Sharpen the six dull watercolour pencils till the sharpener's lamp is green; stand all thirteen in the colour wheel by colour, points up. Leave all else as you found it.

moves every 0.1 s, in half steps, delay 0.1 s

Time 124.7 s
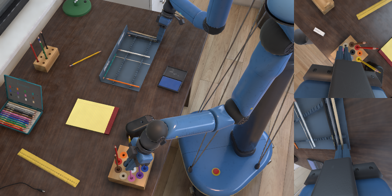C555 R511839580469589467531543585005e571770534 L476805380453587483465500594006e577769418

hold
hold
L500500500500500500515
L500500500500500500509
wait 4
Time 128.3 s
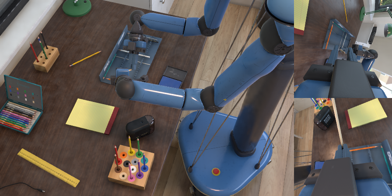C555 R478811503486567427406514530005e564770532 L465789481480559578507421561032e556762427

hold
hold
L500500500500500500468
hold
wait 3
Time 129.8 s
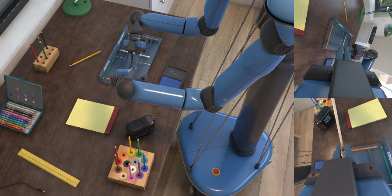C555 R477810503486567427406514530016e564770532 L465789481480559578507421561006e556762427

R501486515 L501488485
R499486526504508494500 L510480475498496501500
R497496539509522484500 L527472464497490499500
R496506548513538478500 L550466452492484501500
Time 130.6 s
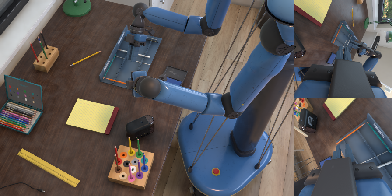C555 R476812521476582448437527572016e567770532 L483779458463572559491434575006e578769424

R503520554520560478500 L549496384454458498500
R511524553518560479500 L540500378456456495500
R516528556518560480500 L535500376456454495500
R522532560521558482500 L528506373455454493500
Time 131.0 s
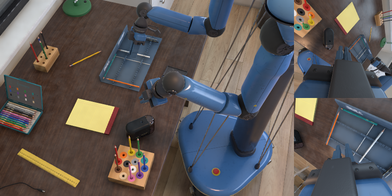C555 R478818533472592473481522596016e572770530 L493778432452586518463461584006e589770424

R528536564523558481500 L519516373453454494500
R532538563521554482500 L506530385454460491500
R534536558520546484500 L488542404460472489500
R528528547517536487500 L479544431469484490500
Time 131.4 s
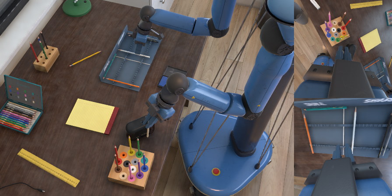C555 R485826547479598498522507597016e575770530 L494785407458588477438490578006e590770424

R518518532512522491500 L483536459480492492500
R511508517507512495500 L489522483490498495500
L495508493
R503500501
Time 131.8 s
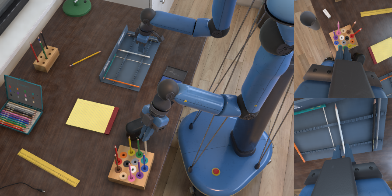C555 R488828552483598506534500594016e575770529 L491790402462587468435500576006e588770423

hold
hold
hold
R492504501 L491500493
R486510503 L480500482
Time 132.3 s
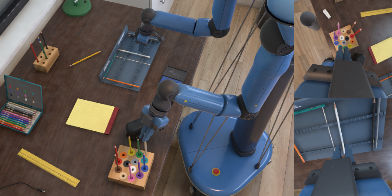C555 R488828552483598506533500594016e575770530 L491790402462587468435500576006e587770423

R481520507 L462504467
R479532508 L447508454
R486536503 L432506444
R496534500 L428504443
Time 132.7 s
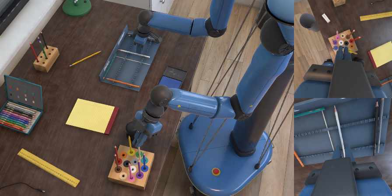C555 R484834553483598506533500594016e570770531 L482791393462587468435500576006e576769421

R502526499 L438504448
R502516499 L454504457
R502508499 L473508474
L488514490
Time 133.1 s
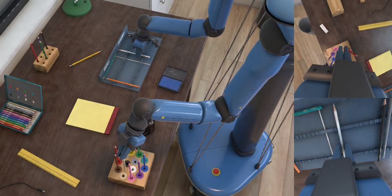C555 R483839553483598506533500594016e570770531 L469792383462587468435500576006e566766418

L497518497
L500520500
L502520499
L500522500
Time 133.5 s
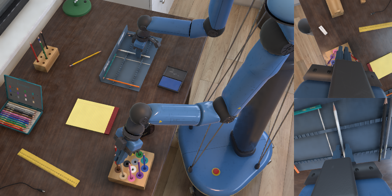C555 R483839553483598506533500594016e570770531 L468797382462587468435500576006e566766418

L500526500
L502532499
L502530499
L500524500
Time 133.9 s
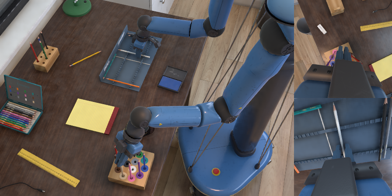C555 R483839553483598506533500594016e570770531 L468803382462587468435500576006e568766418

L501514502
hold
R500500500500500500484 L500504500500500500500
L500504500
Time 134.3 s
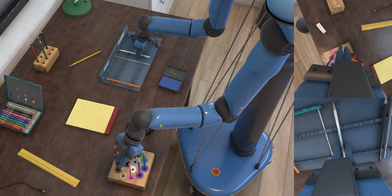C555 R484839553483598506533500594016e570770531 L468805382461586467435500576006e568767418

hold
hold
hold
hold
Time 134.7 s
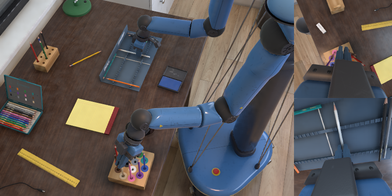C555 R484839553483598506533500594006e570770531 L468805382461586467435500576006e568767418

hold
hold
L500504500500500500515
L500504500500500500509
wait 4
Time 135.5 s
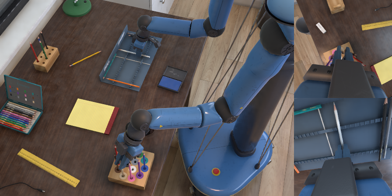C555 R483839553483598506533500594006e570770531 L468806382462586467435500576015e568767418

R502492499 L503494501
R504482500 L506486504
R508462499 L510474509
R511438496 L516460515
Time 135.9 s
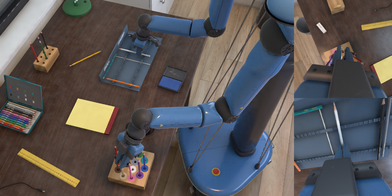C555 R484835553483598506533500594006e572770530 L469803383461586467435500576015e569767419

R502424478496490501500 L515448529506504500517
R486422450491472505500 L502442546515512501500
R473432427487456511500 L484442561522520502500
R466448414483448513500 L471444572529528502500
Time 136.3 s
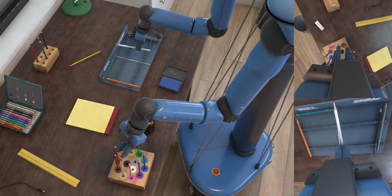C555 R481817541477597494510508599006e573770530 L469789395457589483444489582032e568767419

R466458408481444513500 L466452581533534503500
R470464407480442516500 L464468588537536501500
R477470402481440518500 L466482592539536501500
R484476399481440518500 L473490593540534498500
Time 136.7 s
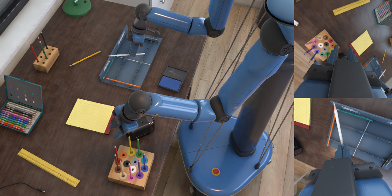C555 R476811523474593474471518594006e569770530 L463783412456589514464469588032e560764417

R490482397478442517500 L480498595541534496500
R494488398477444517500 L484502595541534496500
R498492396475444518500 L491506597541534496500
R495494395475444520500 L502508597541532496500
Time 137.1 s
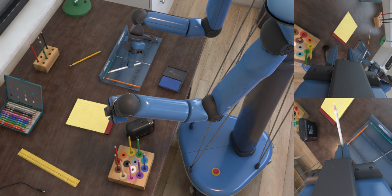C555 R474808500479583449432525569006e566770530 L459783432468581549485444582032e553761417

R496490403477450519500 L514510597538532494500
R500484419478458517500 L523510596537530495500
R501482440481468513500 L522512588533526496500
R501488461488478509500 L518516572527520499500
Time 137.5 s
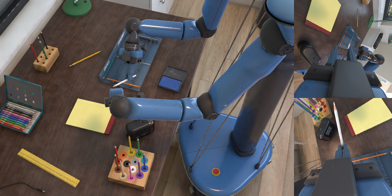C555 R474804481490571431410523537006e560769529 L464786455486563576500423564032e551760419

R501492478493488505500 L511518558519512499500
L505524547
L501524538504502499500
R500500500 L497518527
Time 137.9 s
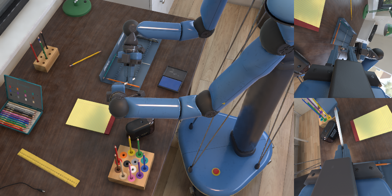C555 R474804479491570429409523534006e559769528 L465791464489559580502419559032e551760421

L497510516
hold
L500502500
hold
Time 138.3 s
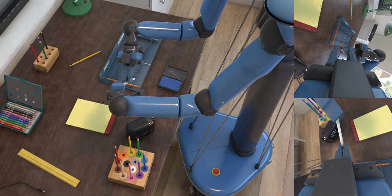C555 R474804479491570429409523534006e559769528 L464792466490558581502419559032e550760422

hold
hold
L500498500500500500468
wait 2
L502500499
hold
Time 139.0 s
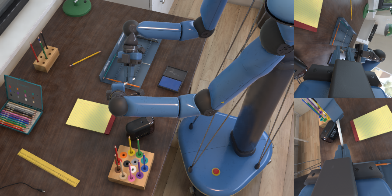C555 R474804479491570429409523534006e559769528 L464792466489558581502419559007e550760422

hold
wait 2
R500500500500500500515
R500498500500500500511
hold
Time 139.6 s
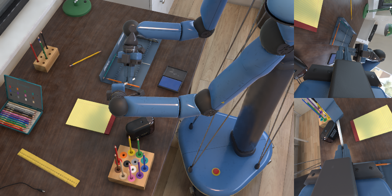C555 R474804479491570429409523534014e559769528 L465792466489558581501419559006e551760422

hold
R502496506 L499496496
R501486515 L497490491
R502486533506508498500 L505482483496496501500
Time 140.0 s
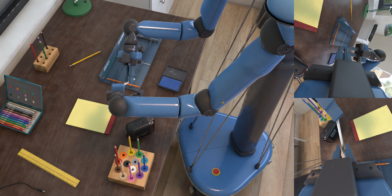C555 R474802481491570429409523534017e559769529 L464792465489558581502419559006e550760421

R505498560516520490500 L520476480491492503500
R509512582526532484500 L540470477487488505500
R511520594531544480500 L556462473483482506500
R517528603533550479500 L564466459477476506500
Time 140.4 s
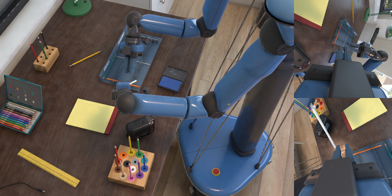C555 R476804497485582445422524558017e563770530 L472785459479565573498425567006e562765422

R522532607535552481500 L563478439470472505500
R526534610536554482500 L556486422462468501500
R528534609534554483500 L551490413460464500500
R529536607534552483500 L545492409461460499500
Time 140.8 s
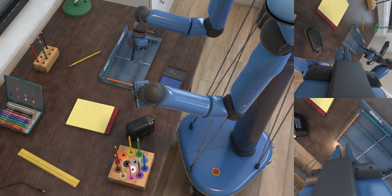C555 R481812521481595475455514588017e571770530 L485781443463581546482445582006e578769422

R531536608535552485500 L544492405463458499500
R536536608535552485500 L541494402461458497500
R537536606535552485500 L536498401461458497500
R541536606538550486500 L528504402461458497500
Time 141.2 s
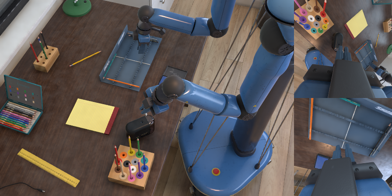C555 R489819545488599506493493600017e574770530 L494780422455589509455469584006e588770423

R545536605538548486500 L520514403460460496500
R545534599538546486500 L506526419462468495500
R541530587534538489500 L489540442466482494500
R534522569527528492500 L480540463474492493500
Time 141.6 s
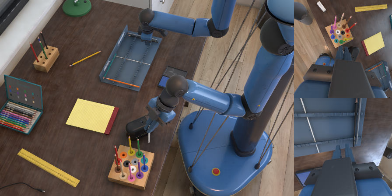C555 R499827566504594533524467591017e574770530 L495785405459588474436493576006e590770424

R524514542519518495500 L482530481483498495500
R513506523511510496500 L489518493493502498500
R505502509 L497508499497502499500
R501500502502500499500
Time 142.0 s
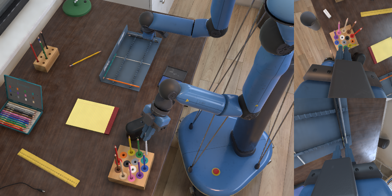C555 R502829573511591541531458585017e573770530 L493789402461586467435500576006e589770424

L500500500
hold
hold
R509508501 L490500491
R518520502 L480502480
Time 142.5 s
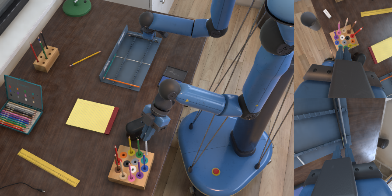C555 R502829573511590541530458585017e574770530 L492790402462586467436500576006e588770423

R518534508 L464502466
R511540517 L452504458
R506536517 L447506455
R502524512 L451508460
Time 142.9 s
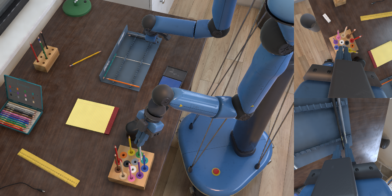C555 R506837575511591541530458585017e575770530 L484791394462586467435500576006e578769422

R500512506 L469510473
L489514487
R502498499 L499518496
L502522499
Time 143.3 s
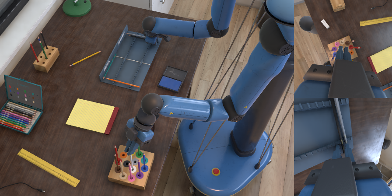C555 R506839576511590541530458585017e574770530 L478794389462586467435500576006e575768421

L500522500
L499522498
L500526500
L500532500
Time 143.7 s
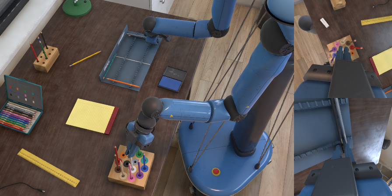C555 R506839576511591541530458585017e575770530 L478799389462586467435500576006e577769421

L500530500
L502526499
L500514500
L500504500
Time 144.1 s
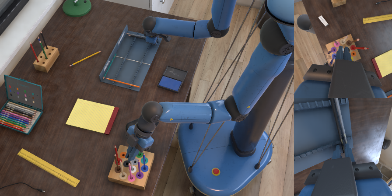C555 R506839576511591541530458585017e575770530 L478805389461586467435500576006e578769421

hold
R500500500500500500483
L500502500
hold
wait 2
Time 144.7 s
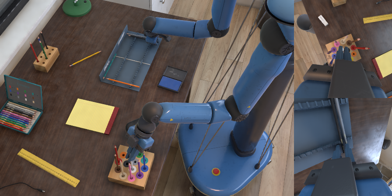C555 R506839576511591541530458585006e575770530 L478805389461586467435500576006e578769421

hold
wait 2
L500502500500500500514
L500502500500500500509
hold
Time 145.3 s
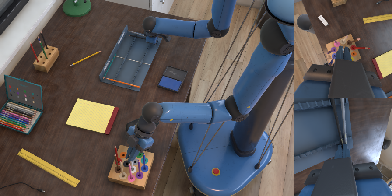C555 R506839576511591541530458585005e575770530 L478805389462586467435500576006e578769421

hold
hold
hold
R499492498 L503494501
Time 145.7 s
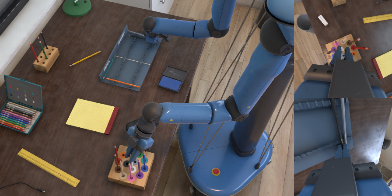C555 R506839576511591541530458585005e575770530 L478805389462586467435500576015e578769421

R497480497 L506486504
R494460489 L510476509
R491434480498496501500 L516462515
R479422461494484502500 L516452531504504500517
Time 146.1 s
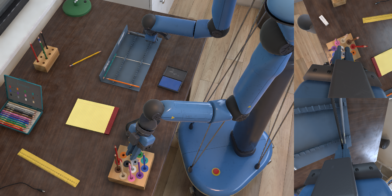C555 R504830574510591541529458586005e576770529 L480800391461586467435500576015e579769422

R465428438488468502500 L509448552513510500500
R451440418482454504500 L497452572521516499500
R446454407479448506500 L483462587527522499500
R448462400477444508500 L473472595533526496500
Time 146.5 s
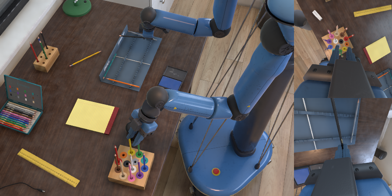C555 R495816557495595531502469595005e576770530 L480790406459590484445489583032e577769422

R453466396476444509500 L471480594539528496500
R462470392474444510500 L472486591544530499500
R469478388474442510500 L474488586546530498500
R473486386472442510500 L476490579548528497500
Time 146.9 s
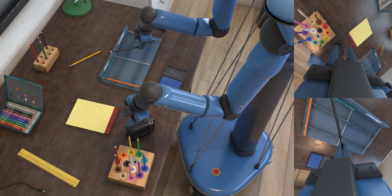C555 R486810533480598508463485592005e575770530 L474786426461590521463464586032e569767421

R477492387472442510500 L481490575548526497500
R480498388472442510500 L483494575549524495500
R482504387473442512500 L483500575550522492500
R485506395473444514500 L485510576547520489500
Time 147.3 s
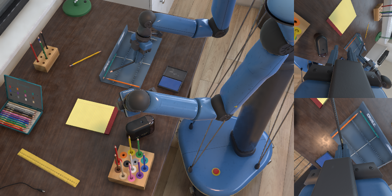C555 R481809509475594478428497569005e573770530 L470785442472577558475436573032e562765419

R491506405477452513500 L487520581541518485500
R495504427483464511500 L490526578532514484500
R497502452490476508500 L492526565523508487500
R501500474493486505500 L495526555516504492500
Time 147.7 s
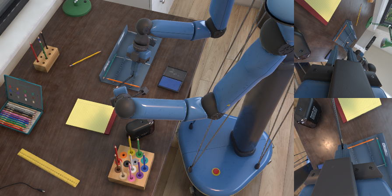C555 R480810493477589460412498547005e571770529 L468790459487563577474423558032e555762420

L496526546509502495500
L497522537
R500500500 L498518524
L499512513
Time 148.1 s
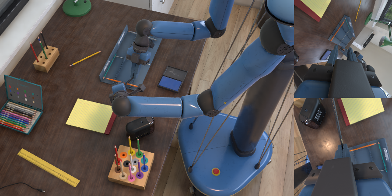C555 R480810492477588458411498545005e571770529 L467795467490560579473421556032e553761422

hold
hold
L502500499
hold
hold
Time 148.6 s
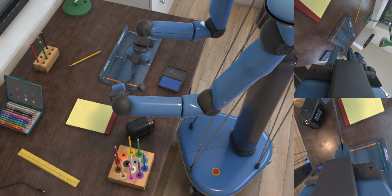C555 R480810491477588458411498545005e571770529 L467796468490560579473421556032e553761423

hold
L500500500500500500468
hold
hold
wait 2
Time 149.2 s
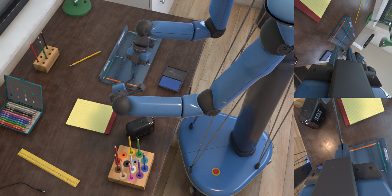C555 R480810491477588458411498545005e571770529 L467796468490560579473421556013e553761423

hold
R500500500500500500500
hold
R500498500500500500514
R500498500500500500511
hold
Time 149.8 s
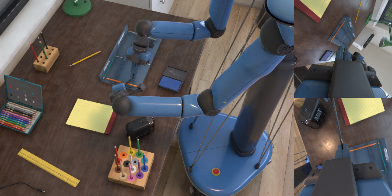C555 R480810491477588458410498544005e571770529 L467796468489560579473421556006e553761423

hold
hold
hold
R503494503 L498496494
R505482509 L494492485498500501500
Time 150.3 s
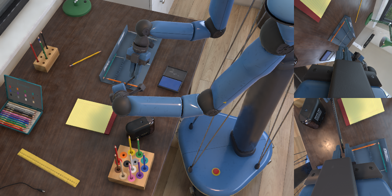C555 R480810491477588458410498544016e571770529 L467796467490560579473422556006e553761422

R507484512500512496500 L493492470490494502500
R506502515504530488500 L496496455479486501500
R505522513506546481500 L498494437468478501500
R504536511505556479500 L498486420458470503500
